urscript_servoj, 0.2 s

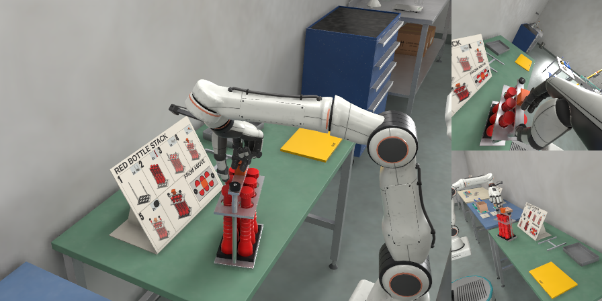R joints -18 7 82 -81 128 60, 546 19 323, 0 0 -100, -3 -100 0, 44, tips 21 35 177, 34 98 178, 9 104 179, -14 57 94, -30 55 85. Torso joints 455. Base. Camera -76 1024 1052, 47 -73 -49, -84 -54 0
servoj([-0.3138, 0.1226, 1.4381, -1.4153, 2.2333, 1.0421])
rq_move(172)
set_thumb([0.021, 0.035, 0.177])
set_index([0.034, 0.098, 0.178])
set_middle([0.009, 0.104, 0.179])
set_ring([-0.014, 0.057, 0.094])
set_little([-0.030, 0.055, 0.085])
set_torso([0.455])
set_base([0.000, 0.000, 0.0000])

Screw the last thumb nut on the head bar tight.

servoj([-0.3136, 0.1209, 1.4327, -1.4198, 2.2388, 1.0302])
rq_move(179)
set_thumb([0.022, 0.035, 0.177])
set_index([0.034, 0.097, 0.178])
set_middle([0.009, 0.098, 0.178])
set_little([-0.030, 0.055, 0.084])
set_base([0.000, 0.000, 0.0004])
